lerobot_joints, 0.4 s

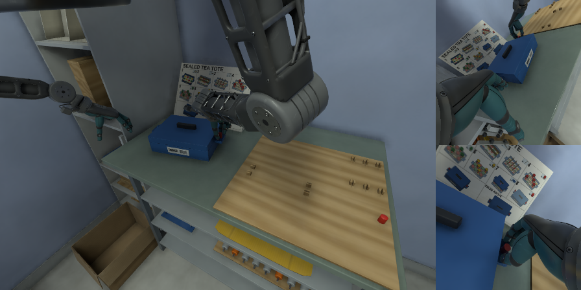R joints 4 27 -48 92 -19 -58 77, 438 -159 76, 6 1 -100, 97 -25 6, 26, tips 15 26 125, 24 68 126, 6 68 125, -10 41 65. L joints -27 48 -20 111 45 -32 -23, 303 246 114, 0 0 -100, -71 71 0, 96, tips 15 12 123, 21 -106 124, 4 -106 125, -13 -107 122. Torso joints 611. Base. Camera -242 -350 532, 77 23 -59, 26 -97 -5
{"right_j1.pos": 3.6, "right_j2.pos": 26.8, "right_j3.pos": -48.2, "right_j4.pos": 91.7, "right_j5.pos": -19.2, "right_j6.pos": -57.6, "right_j7.pos": 76.7, "right_grip.pos": 28, "right_thumb_x.pos": 14.9, "right_thumb_y.pos": 26.2, "right_thumb_z.pos": 124.8, "right_index_x.pos": 24.2, "right_index_y.pos": 67.6, "right_index_z.pos": 125.6, "right_middle_x.pos": 5.8, "right_middle_y.pos": 67.8, "right_middle_z.pos": 125.4, "right_ring_x.pos": -10.0, "right_ring_y.pos": 40.7, "right_ring_z.pos": 65.5, "left_j1.pos": -26.7, "left_j2.pos": 47.8, "left_j3.pos": -20.2, "left_j4.pos": 111.3, "left_j5.pos": 45.3, "left_j6.pos": -31.9, "left_j7.pos": -23.4, "left_grip.pos": 100, "left_thumb_x.pos": 15.1, "left_thumb_y.pos": 12.0, "left_thumb_z.pos": 123.1, "left_index_x.pos": 21.1, "left_index_y.pos": -105.7, "left_index_z.pos": 124.2, "left_middle_x.pos": 4.0, "left_middle_y.pos": -106.2, "left_middle_z.pos": 125.3, "left_ring_x.pos": -12.5, "left_ring_y.pos": -106.9, "left_ring_z.pos": 121.5, "t1.pos": 611.2, "forward.pos": 0.0, "left.pos": 0.0, "turn_left.pos": 0.0}

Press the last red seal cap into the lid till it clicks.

{"right_j1.pos": 3.2, "right_j2.pos": 29.1, "right_j3.pos": -47.3, "right_j4.pos": 98.6, "right_j5.pos": -16.6, "right_j6.pos": -62.1, "right_j7.pos": 74.3, "right_grip.pos": 28, "right_thumb_x.pos": 14.8, "right_thumb_y.pos": 26.4, "right_thumb_z.pos": 124.8, "right_index_x.pos": 24.3, "right_index_y.pos": 66.8, "right_index_z.pos": 125.7, "right_middle_x.pos": 5.8, "right_middle_y.pos": 67.7, "right_middle_z.pos": 125.5, "right_ring_x.pos": -10.0, "right_ring_y.pos": 40.7, "right_ring_z.pos": 65.6, "left_j1.pos": -27.3, "left_j2.pos": 48.4, "left_j3.pos": -20.0, "left_j4.pos": 111.3, "left_j5.pos": 45.8, "left_j6.pos": -31.2, "left_j7.pos": -23.7, "left_grip.pos": 100, "left_thumb_x.pos": 15.0, "left_thumb_y.pos": 12.0, "left_thumb_z.pos": 123.1, "left_index_x.pos": 21.1, "left_index_y.pos": -105.6, "left_index_z.pos": 124.2, "left_middle_x.pos": 4.0, "left_middle_y.pos": -106.2, "left_middle_z.pos": 125.3, "left_ring_x.pos": -12.6, "left_ring_y.pos": -106.9, "left_ring_z.pos": 121.5, "t1.pos": 610.5, "forward.pos": 0.0, "left.pos": 0.0, "turn_left.pos": 0.0}
